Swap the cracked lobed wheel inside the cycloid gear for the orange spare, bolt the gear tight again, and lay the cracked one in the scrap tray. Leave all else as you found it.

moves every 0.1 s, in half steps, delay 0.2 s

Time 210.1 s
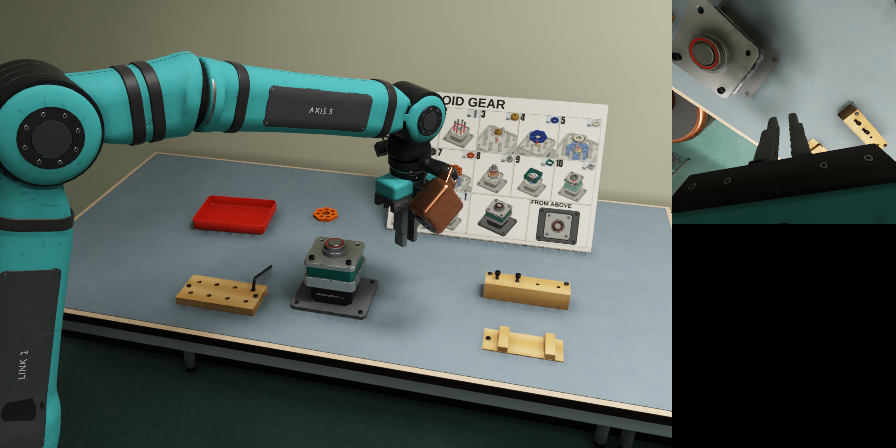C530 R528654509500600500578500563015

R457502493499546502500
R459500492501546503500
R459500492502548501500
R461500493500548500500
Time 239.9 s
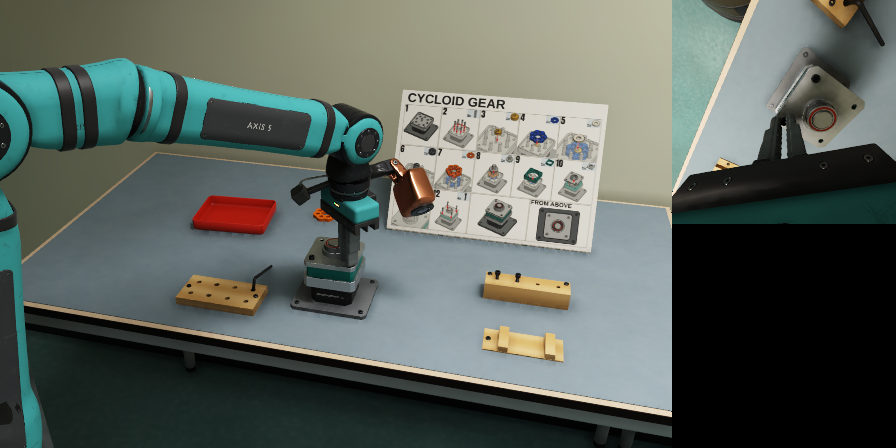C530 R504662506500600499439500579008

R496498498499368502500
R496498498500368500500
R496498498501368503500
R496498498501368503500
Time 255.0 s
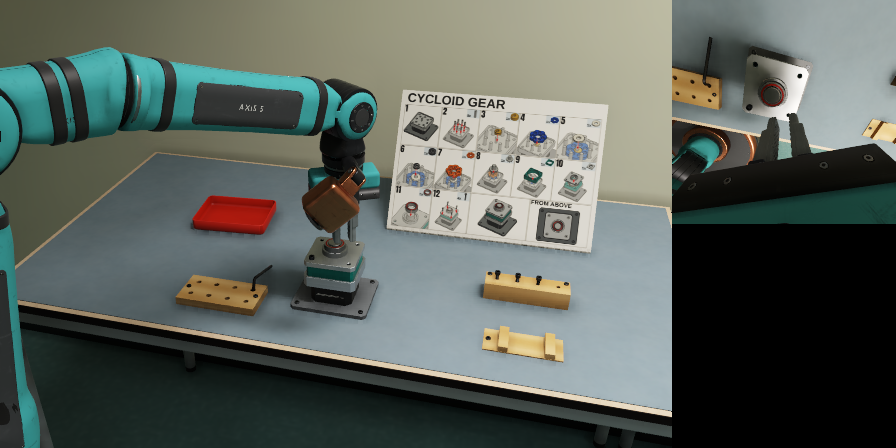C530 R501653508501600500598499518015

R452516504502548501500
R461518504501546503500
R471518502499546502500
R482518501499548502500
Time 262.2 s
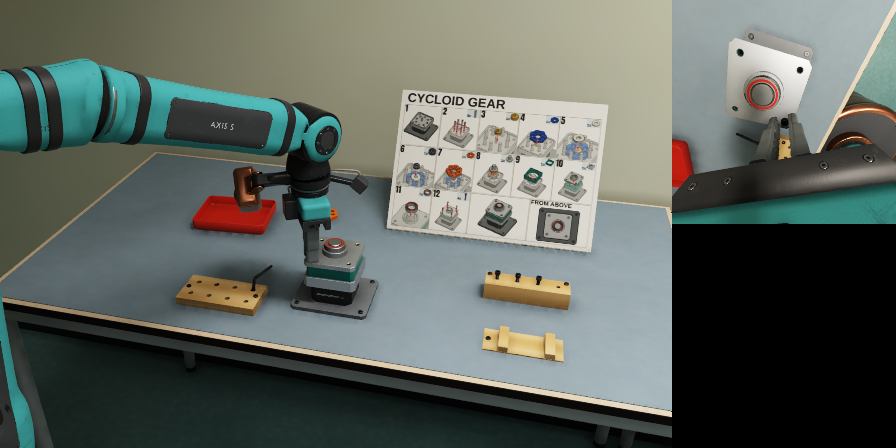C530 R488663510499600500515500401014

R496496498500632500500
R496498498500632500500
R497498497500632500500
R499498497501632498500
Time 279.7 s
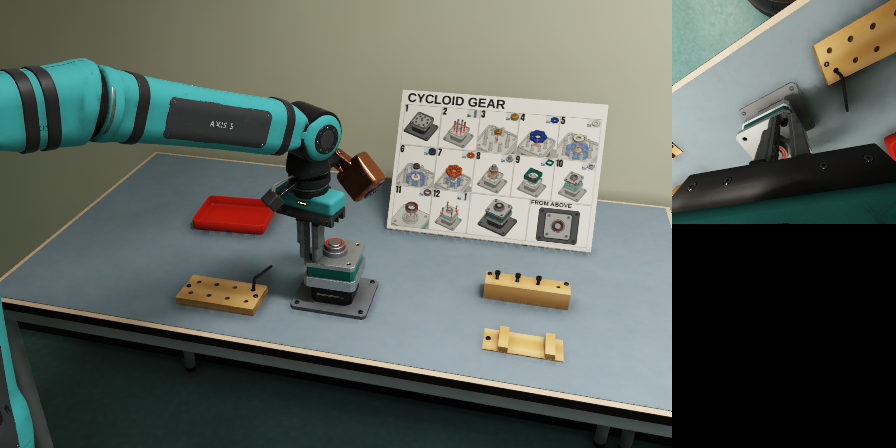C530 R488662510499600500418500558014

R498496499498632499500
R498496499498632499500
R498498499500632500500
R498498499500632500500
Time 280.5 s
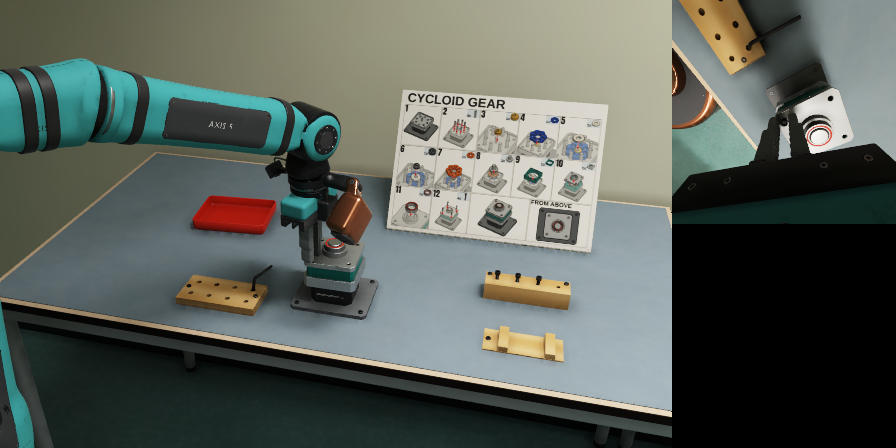C530 R488662510500600500557500582014

R496496498499632502500
R498496499499632502500
R498498499500632500500
R498498499500626500500
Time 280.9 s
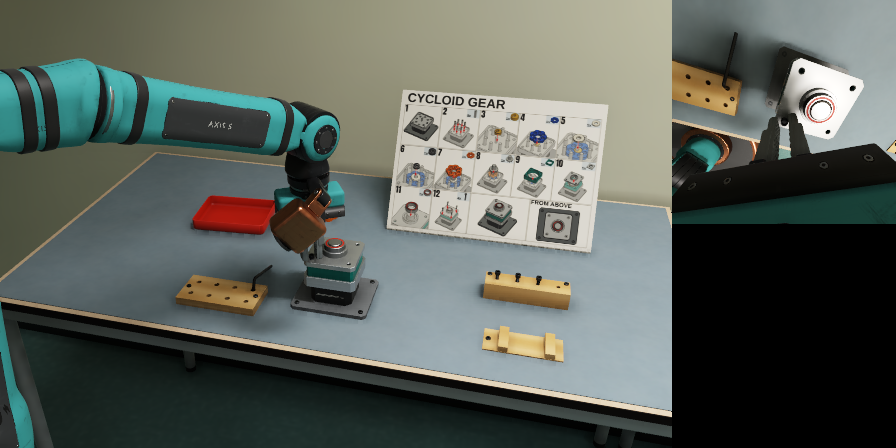C530 R488662510500600500598500519014

R499496497500590500500
R499494497
hold
hold
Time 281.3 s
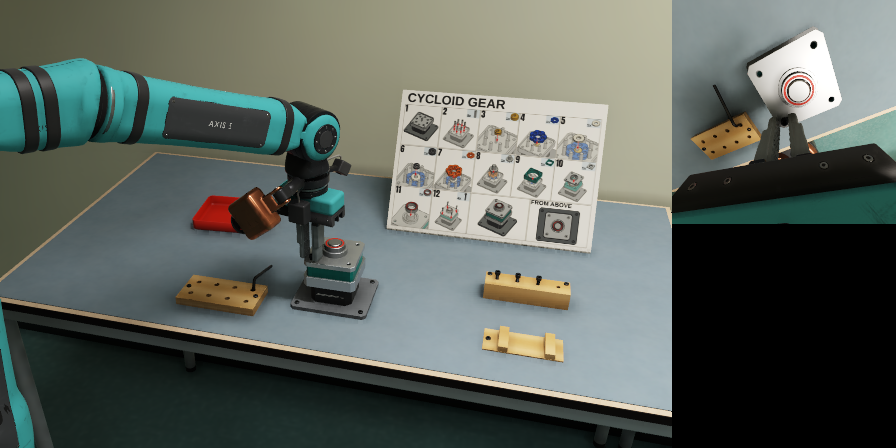C530 R488662510500600500586500449014

hold
R498498499500500500486
hold
hold
hold
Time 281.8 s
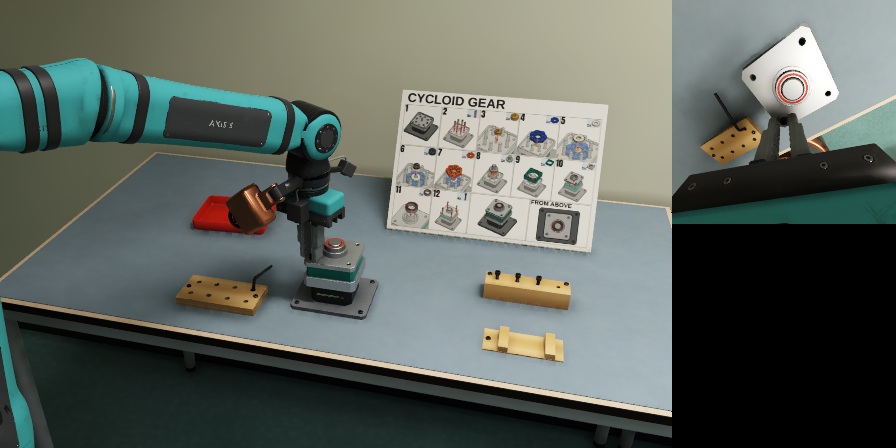C530 R488662509500600499583500444014

R498498499500492500500
R498498499502456501500
R498498499502416501500
R498498499500386500500
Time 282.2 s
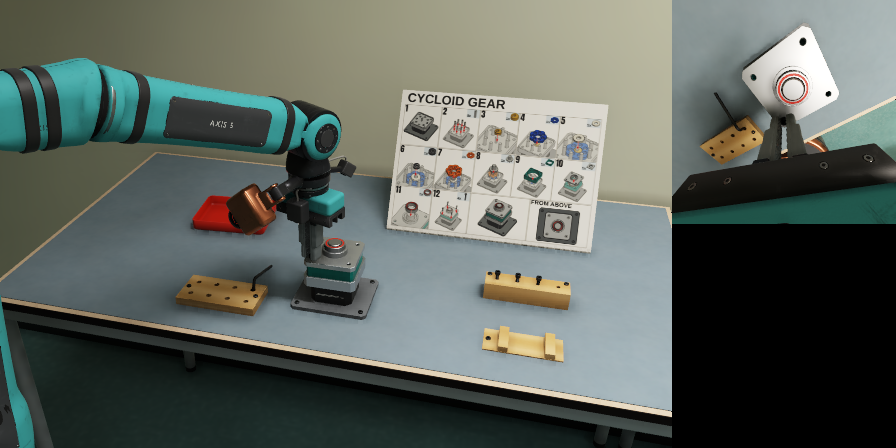C530 R488662509500600499584500446009

R498498499501372498500
R498498499501368498500
R496498498501368498500
R496498498501368498500
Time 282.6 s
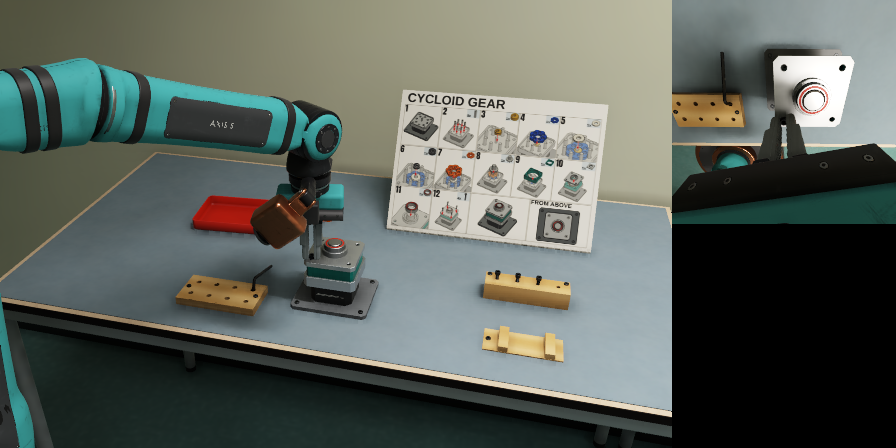C530 R488662510499600500600501508009

R496498498501368498500
R496498498500368500500
R498498499500368500500
R498498499500368500500
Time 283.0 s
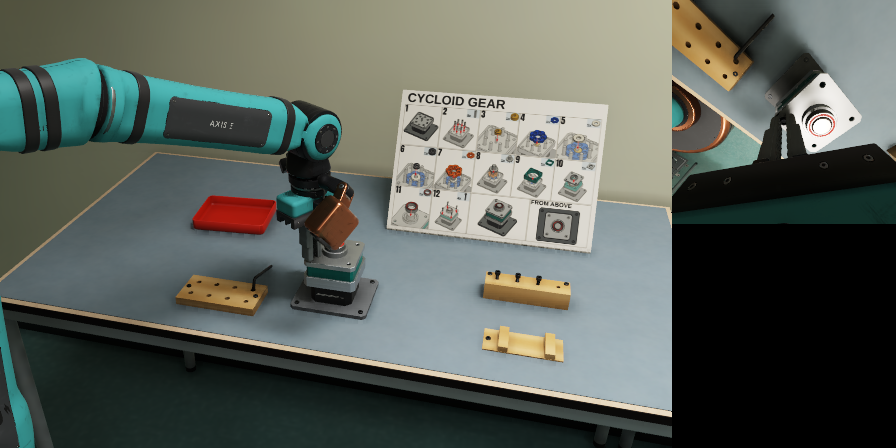C530 R488662510500600500565500576009

R498498499500368500500
R496498498500368500500
R496498498502368501500
R496498500502368501500
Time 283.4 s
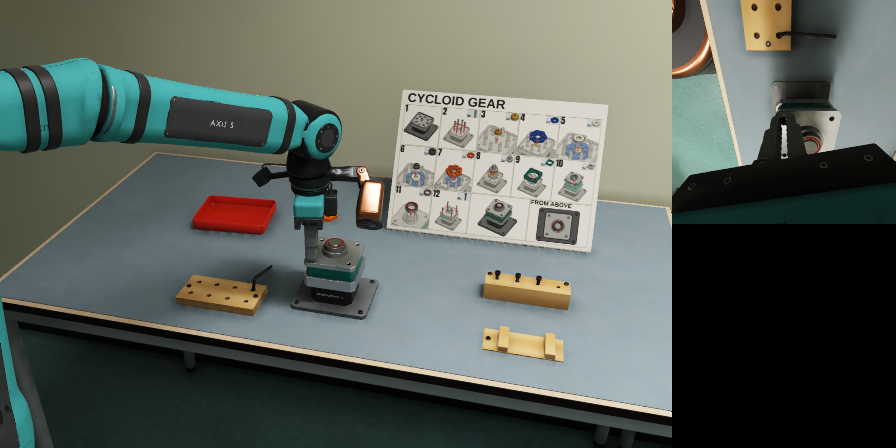C530 R488662510500600499493501600009

R496498498502368501500
R496498498502368501500
R496498498502368501500
R495498497502368501500
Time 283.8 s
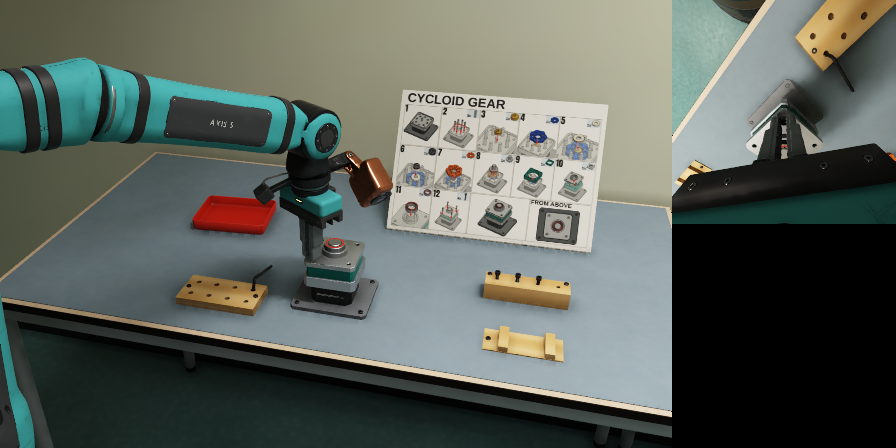C530 R488662510500600500425500566009

R495498497500368500500
R495498497500368500500
R495498497499368502500
R496498498499368502500
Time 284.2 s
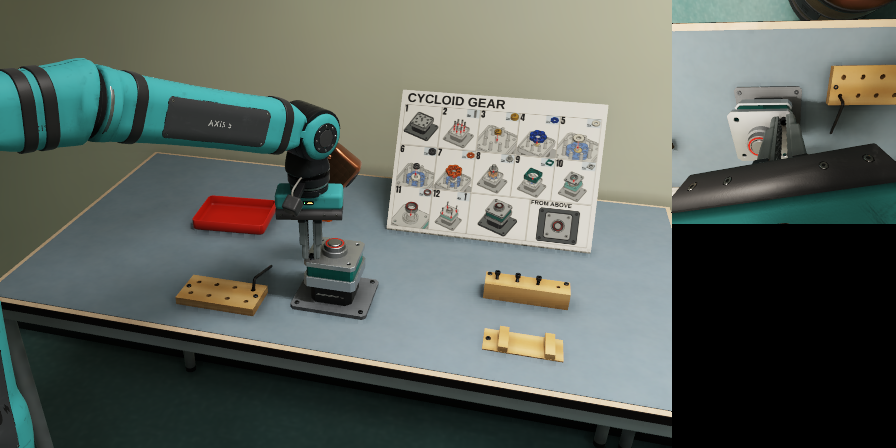C530 R488662510501600500400501494009

R496498498499368502500
R496498498499368502500
R496500498499368502500
R497500497499368502500
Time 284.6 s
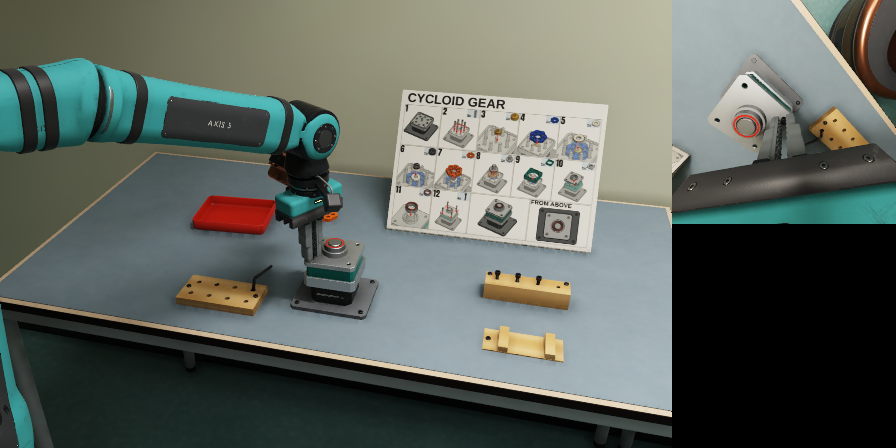C530 R488662510501600500433501426009

R497500497499368502500
R497500497499368502500
R496500498498374499500
R498500499498410499500
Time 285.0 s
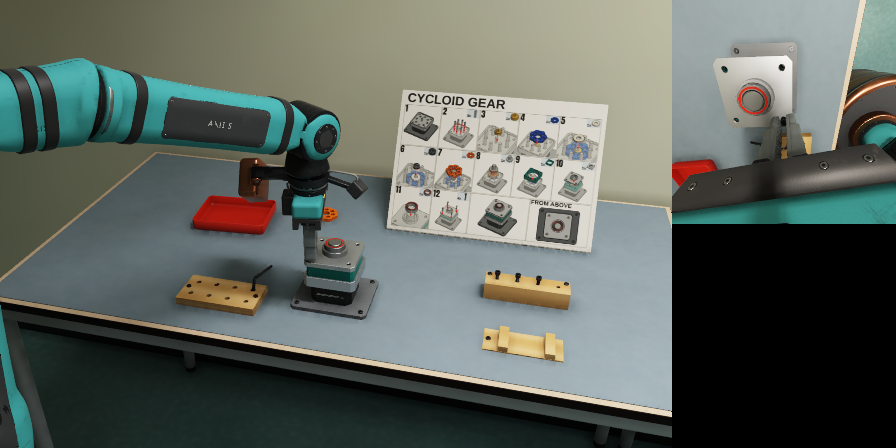C530 R488662509500600501504501400009

hold
hold
hold
hold
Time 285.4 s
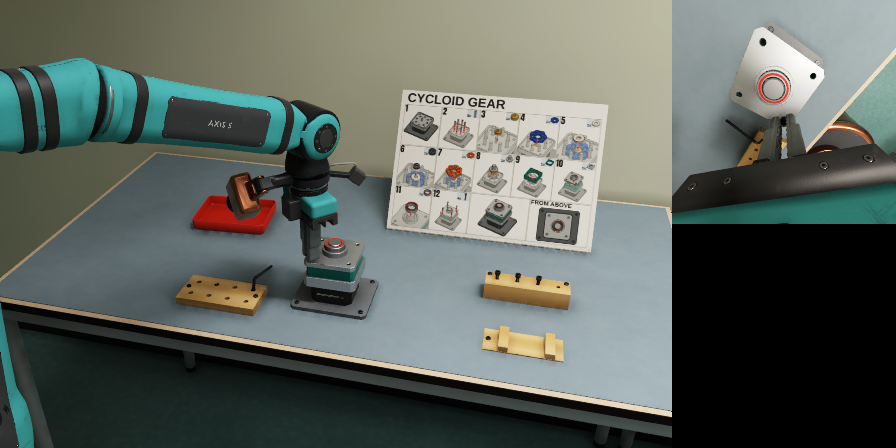C530 R488662509500600500551500414009

hold
R496498498
R496496498
R496494498
R496492498
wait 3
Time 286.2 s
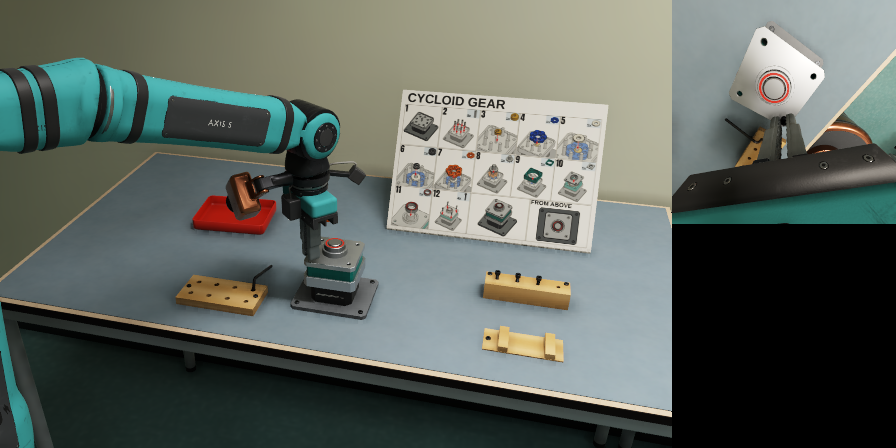C530 R488661509500600500551500414009

R499496497
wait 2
R498496499
hold
R498492499500502500500
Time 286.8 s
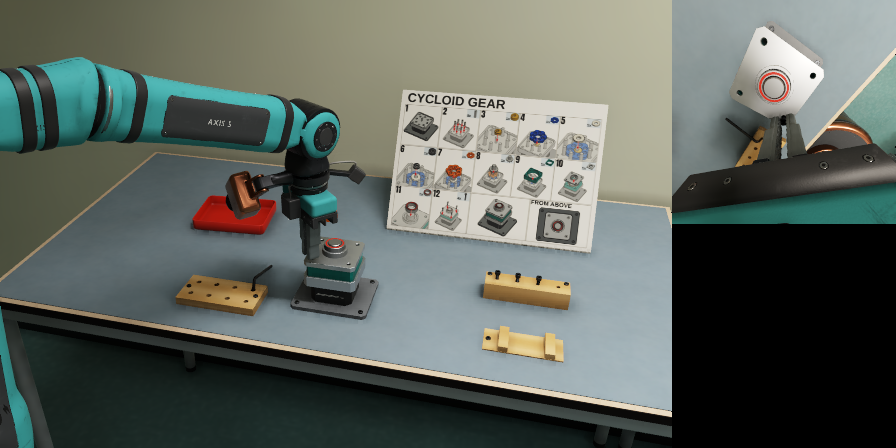C530 R488661509500600500551500414009

R498490499500504500500
R498484499500508500500
R498482499500512500500
R498478499500522500500
R498474499500530500500
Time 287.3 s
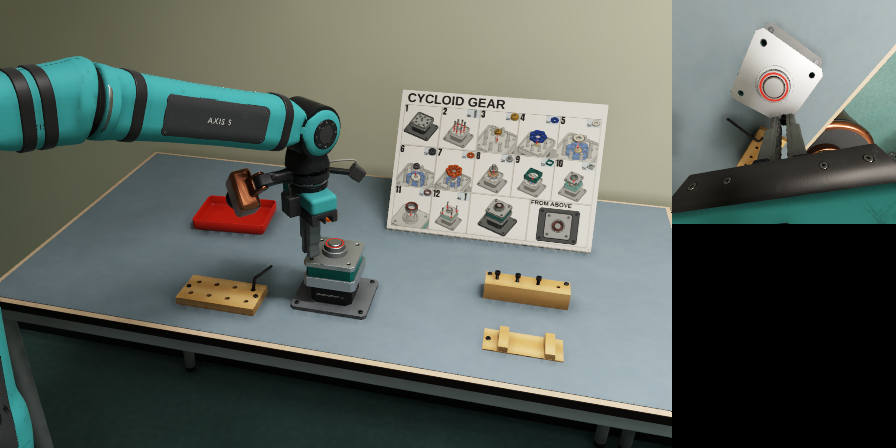C530 R488660509500600500549500413009

R498472499500538500500
R498472499500544500500
R498472499500546500500
R499472497500548500500
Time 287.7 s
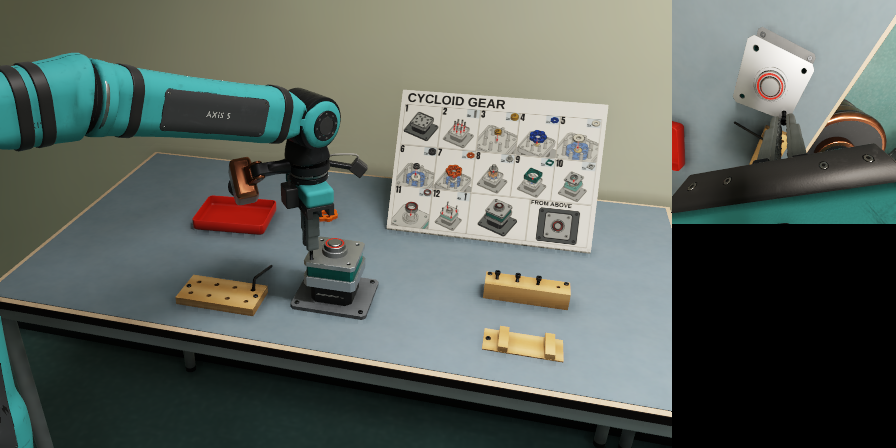C530 R488656510500600500535500406009

R499472497501548498500
R501474498501548498500
R509478500500546500500
R521482498502546501500
